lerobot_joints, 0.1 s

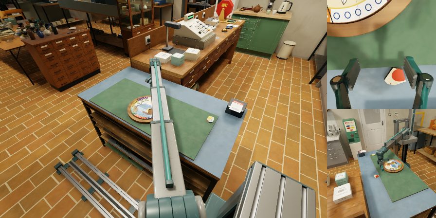R joints 49 90 237 237 0 -91 -139, 666 -701 875, 0 1 -100, 100 0 0, 73. Torso joints 605. Base. Camera 4 103 1601, 43 -60 -68, -81 -59 0
{"j1.pos": 48.8, "j2.pos": 90.5, "j3.pos": 237.3, "j4.pos": 237.4, "j5.pos": 0.2, "j6.pos": -90.9, "j7.pos": -138.8, "grip.pos": 77, "t1.pos": 605.0, "forward.pos": 0.0, "left.pos": 0.0, "turn_left.pos": 0.0}

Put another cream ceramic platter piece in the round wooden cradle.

{"j1.pos": 50.2, "j2.pos": 90.0, "j3.pos": 267.4, "j4.pos": 267.5, "j5.pos": 0.1, "j6.pos": -89.9, "j7.pos": -151.7, "grip.pos": 77, "t1.pos": 605.0, "forward.pos": 0.2, "left.pos": 0.0, "turn_left.pos": 0.0}
